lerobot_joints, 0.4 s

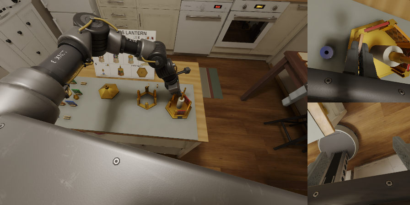R joints -26 135 30 127 -61 28 157, 403 -377 368, 0 0 -100, 0 -100 0, 110. L joints 85 12 -112 88 -39 -3 -91, 551 -19 102, 12 -45 -88, -97 -26 0, 4. Torso joints 804. Base. Head 15 59. Camera 115 17 684, 49 13 -86, 26 -97 0
{"right_j1.pos": -25.6, "right_j2.pos": 135.1, "right_j3.pos": 30.0, "right_j4.pos": 127.2, "right_j5.pos": -60.7, "right_j6.pos": 28.4, "right_j7.pos": 156.7, "right_grip.pos": 100, "left_j1.pos": 85.3, "left_j2.pos": 12.2, "left_j3.pos": -111.9, "left_j4.pos": 87.6, "left_j5.pos": -39.0, "left_j6.pos": -3.4, "left_j7.pos": -91.2, "left_grip.pos": 4, "t1.pos": 804.0, "forward.pos": 0.0, "left.pos": 0.0, "turn_left.pos": 0.0, "pan.pos": 14.9, "tilt.pos": 59.2}

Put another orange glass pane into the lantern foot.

{"right_j1.pos": -25.6, "right_j2.pos": 135.1, "right_j3.pos": 30.0, "right_j4.pos": 127.1, "right_j5.pos": -60.7, "right_j6.pos": 28.3, "right_j7.pos": 156.7, "right_grip.pos": 100, "left_j1.pos": 82.7, "left_j2.pos": 11.6, "left_j3.pos": -112.9, "left_j4.pos": 85.1, "left_j5.pos": -37.0, "left_j6.pos": -4.0, "left_j7.pos": -93.4, "left_grip.pos": 0, "t1.pos": 804.1, "forward.pos": 0.2, "left.pos": 0.0, "turn_left.pos": 0.0, "pan.pos": 14.8, "tilt.pos": 59.2}
